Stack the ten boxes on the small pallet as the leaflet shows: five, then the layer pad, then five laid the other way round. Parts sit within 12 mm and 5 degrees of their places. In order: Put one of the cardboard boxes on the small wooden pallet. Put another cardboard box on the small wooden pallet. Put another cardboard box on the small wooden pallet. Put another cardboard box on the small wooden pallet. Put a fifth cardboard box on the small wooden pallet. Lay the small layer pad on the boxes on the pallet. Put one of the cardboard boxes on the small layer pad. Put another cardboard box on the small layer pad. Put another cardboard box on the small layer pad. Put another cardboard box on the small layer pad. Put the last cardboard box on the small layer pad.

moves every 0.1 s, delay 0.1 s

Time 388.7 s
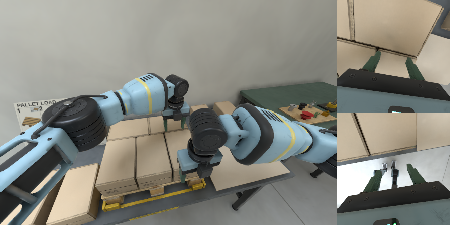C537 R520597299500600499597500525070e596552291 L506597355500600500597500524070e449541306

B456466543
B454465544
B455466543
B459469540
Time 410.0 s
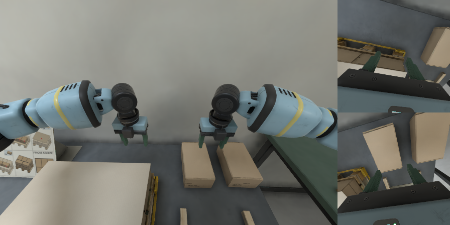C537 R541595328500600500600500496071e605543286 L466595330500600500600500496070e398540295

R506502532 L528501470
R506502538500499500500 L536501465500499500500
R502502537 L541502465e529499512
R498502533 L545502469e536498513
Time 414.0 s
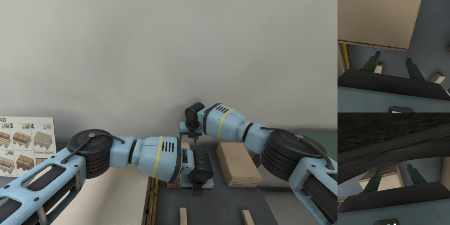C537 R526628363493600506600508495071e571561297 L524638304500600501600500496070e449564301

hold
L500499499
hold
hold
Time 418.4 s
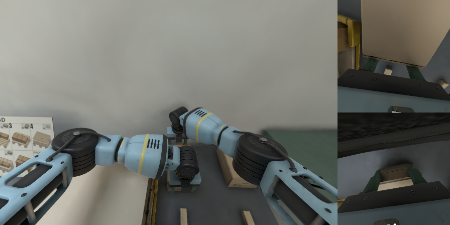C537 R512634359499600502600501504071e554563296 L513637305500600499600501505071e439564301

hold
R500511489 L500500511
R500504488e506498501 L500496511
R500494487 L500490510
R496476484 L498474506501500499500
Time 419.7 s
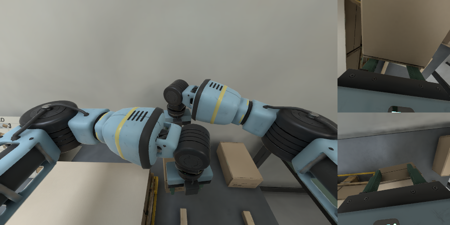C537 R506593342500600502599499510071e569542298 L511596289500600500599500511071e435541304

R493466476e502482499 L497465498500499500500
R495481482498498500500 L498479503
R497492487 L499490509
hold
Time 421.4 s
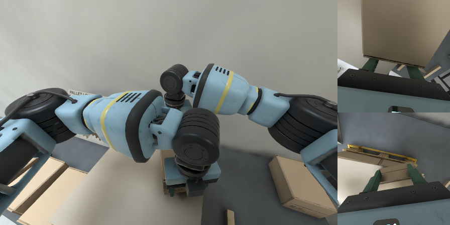C537 R505584339501600502599499512071e571537298 L511587286500600499599500513071e437536304

hold
hold
hold
hold
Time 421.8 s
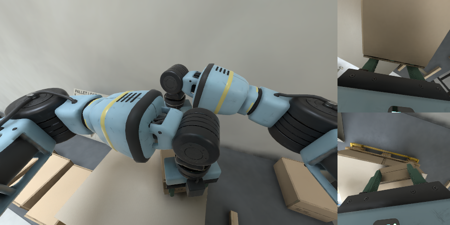C537 R505584339500600502599500512071e569537298 L510587286500600499599500513071e435536304

hold
hold
hold
R495498490498503499500 L490497511501504500500
R491498490498507499500 L480497511501508500500
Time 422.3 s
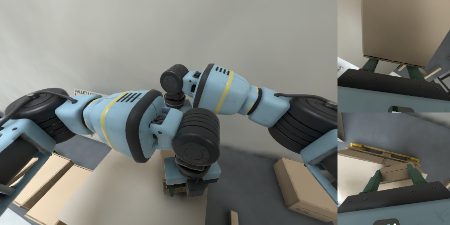C537 R505584339500600502599500512071e570537298 L510587286500600499599500513071e436536304

R487498491499510500500 L470497512501511500500
R485498491499513500500 L465497513501514500500
R484498490499514500500 L463496513501515500500
R483497488499513500500 L464496513501515500500
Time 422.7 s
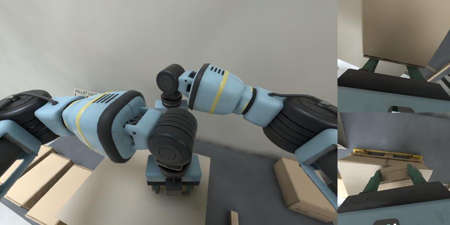C537 R502584340501600502600499496071e566537298 L499587286500600499600500497071e424537303

R482497488499513500500 L464496514501515500500
R482498487498513500500 L465496515501515500500
R483498487498511501500 L472496514501512500500e468499489
R485498487499508501500 L480496513501509500500e477498491
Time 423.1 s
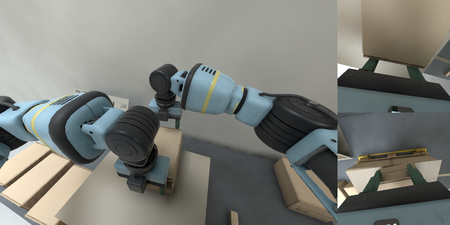C537 R497584340502600501596499474071e561537298 L483587288500600499597500475071e407539299

R488497487 L490496511501505500500e487496494
R490497488499500501500 Le496496498
hold
hold
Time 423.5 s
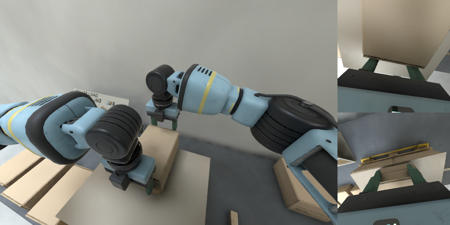C537 R495584339501600502594499465071e560538298 L476588289499600499594500466071e400539296

hold
R491499489 L503499510
R490503490 L502502510501499499500
R489507490 L502505510
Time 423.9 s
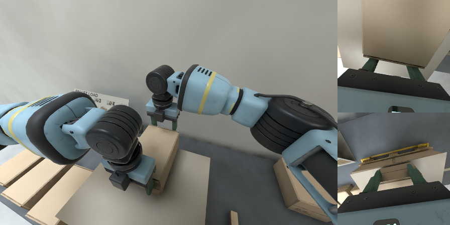C537 R495585340501600502594499465071e559538298 L476589289499600499594501466071e400540296

R490508489499498501500 L503507510
R492506489 L504505510
R492503489 L504502510
R492502489
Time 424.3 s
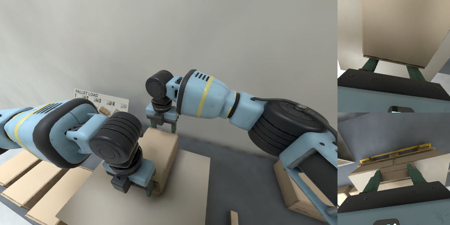C537 R495588340501600502594500465071e559540299 L476592289499600499594501467071e400541296

R492502489498498500500
hold
hold
R493504492 L502500507
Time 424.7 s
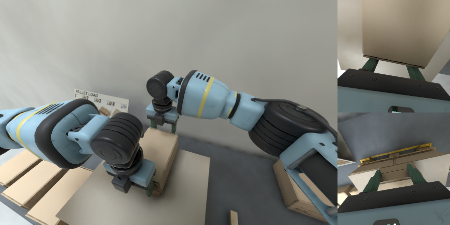C537 R494589340500600502594500466071e559540299 L476592289498600500594502467071e400541297

R494505496 L501499503
R496504500 L500495499
R498500504 L499488496
R500484505 L499474496
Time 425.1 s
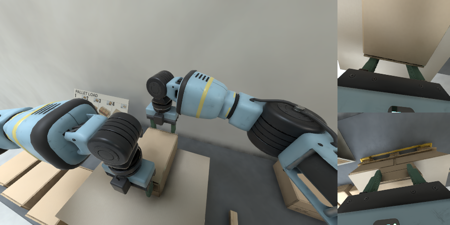C537 R494589341500600500594500467071e558541299 L475590288500600500594500467070e399540296

R503468505e496479499 L502464497499499499500
R511466505500497499500 L516467499499497498500
R521475506500495499500 L530477501499496497500
R530486508500494500500 L543487504498494495500e534489511
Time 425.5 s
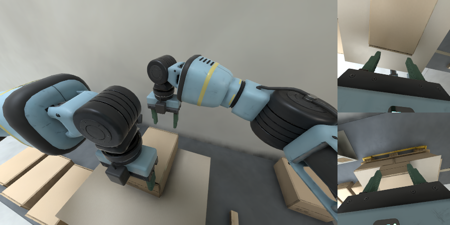C537 R499576343501600500596499471071e560533298 L482576288503600499596497471070e406533298

R535495510500493500500 L551495506498492494500e539495512
R537498510500492500500 L554499506499492493500e542500511
R536500509499492500500 L554501505499492493500e541503509
R535503509500492500500 L553504506499492493500e539503506
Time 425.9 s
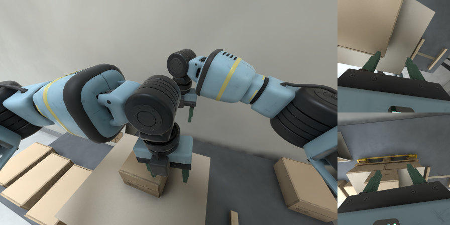C537 R512574346501600500598499481071e569532298 L502574290511599497598489481070e419531302

R534511508500492500500 L552512507499493493500
R534519508500493500500 L550519507500493493500
R532524508500493500500 L548524506500493493500
R531524507500493499500 L547525507500493493500
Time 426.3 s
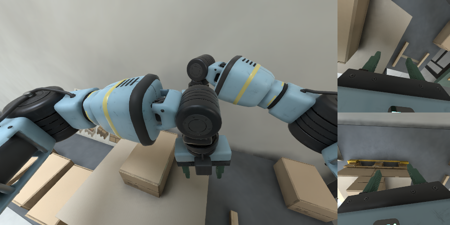C537 R527581350500600501600500492071e580536296 L525580293521598498598479492070e436535304

R532525506500493499500 L547526507501493494500
R530526506500493500500 L545527507501493494500e532515496
R528529506499494500500e516511494 L542530507501493494500
R523536505499495500500 L534537506501495495500
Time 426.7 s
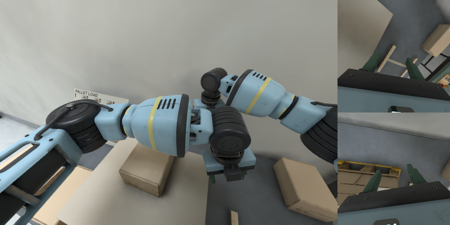C537 R541592353501600500600499503071e589542294 L545592295529596500596471503070e451542303

R518541504500496500500 L525542504500496496500
R512539502500497500500 L517539503500497497500
R508529502 L511530503501498498500
R504516501 L506518501
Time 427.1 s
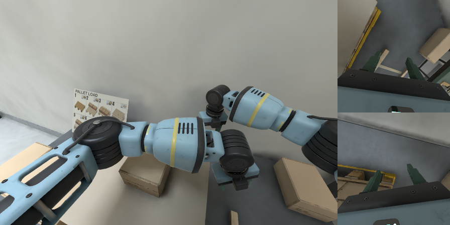C537 R548608354501600500600499509071e593549292 L555608297534594502594466508070e460552300

hold
hold
hold
B500499499
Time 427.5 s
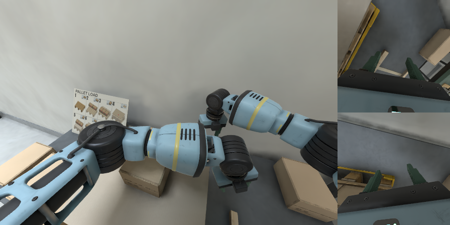C537 R549611354501600500600499509071e593552292 L556611297534594503594466508070e461555299

B501496493
B503490481
B505483468
B506477456
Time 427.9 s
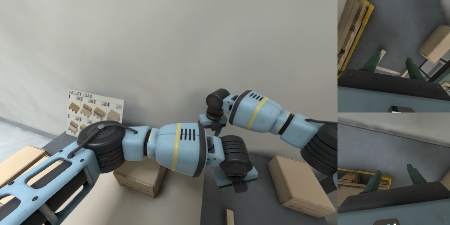C537 R549611354501600500600499508071e591552293 L557611297534594503594466508070e460555298

R502501500 B507472447
B508468440
B508467437
B508467436
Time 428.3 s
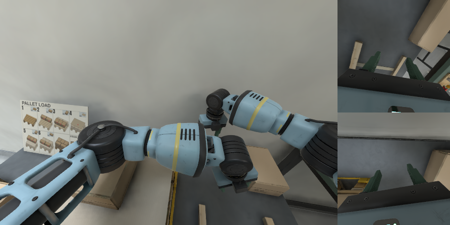C537 R549611354501600500600499508071e589552294 L556611297534594503594466508070e457555298

L500500500 B507468438
B507470444
B506475452
B505481462
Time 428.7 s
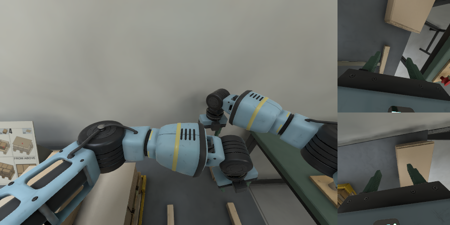C537 R549611354501600500600499509071e589552293 L556611297534594503594466508070e457555298

B503487474
B502494488
hold
hold
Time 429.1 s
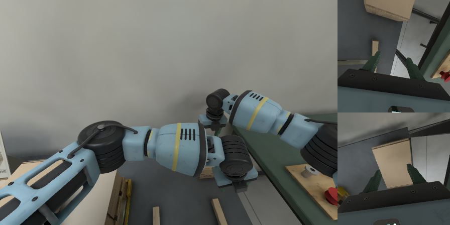C537 R548611354500600500600500509071e592552292 L556611298534594503594466509070e460555299

hold
hold
hold
hold
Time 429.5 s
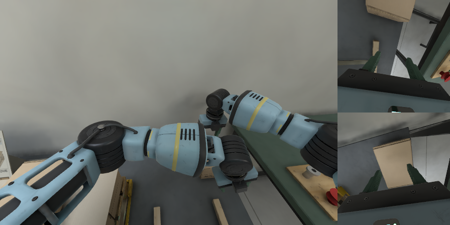C537 R549611354501600500600499509071e593552292 L556611297534594503594466508070e461555299

hold
R500504507 L500504507
R500508515 L500508516
R500513523 L500512524
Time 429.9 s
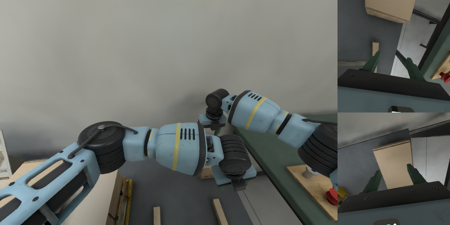C537 R549612357501600500600499508071e592552292 L556612300534594503594466508070e461556299

R500514528 L500513528
R500512525 L500512525
R501509519 L500509519
R501505510 L500505510
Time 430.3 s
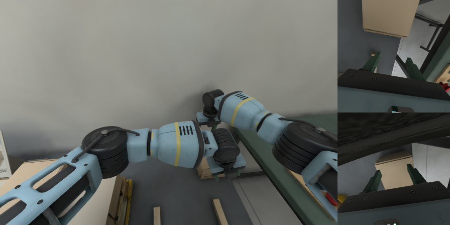C537 R549618367501600500600499508071e579554296 L556618310534594502594466509070e462559298

hold
R500500501
hold
hold
R500502503504500501500
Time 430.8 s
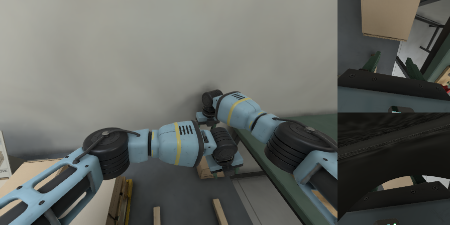C537 R549618369501600500600499508071e574555297 L556618312534594503594466508070e462560298

R500505507509500501500 L500501500
R500508510513500501500 L500502500
R499509511516500501500 L500503500
R498509511516500502500 L499504500
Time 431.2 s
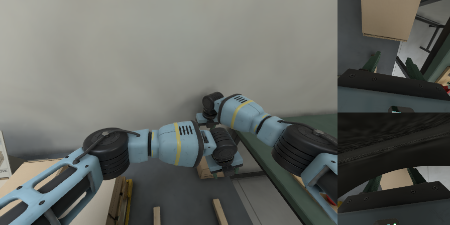C537 R549620372500599512600499508071e580556295 L556619312534594503594466508070e462560298

R498511510515499502500e518505494 L499507499
R499514507510499501500 L499513500
R500516503505500501500 L500519500e502507498
R501517498 L500522500e503508497
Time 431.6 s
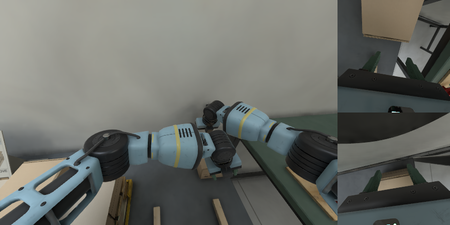C537 R548625376498595532600499509071e587559293 L556622312534594503594466509070e462562297

R501514493501500500500 L500522500
R501506488 L500521500
R501502483 L500520500
R502503486499500500500 L500516500
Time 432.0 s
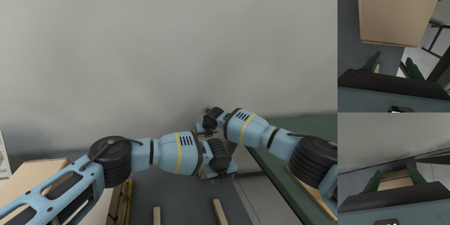C537 R549630373498594535600499509071e590562291 L556632312534594503594466509070e463566295

R501505493497500500500 L500511499
R500509498492500499500 L500506500
R500512499487500499500
R500514498484500498500
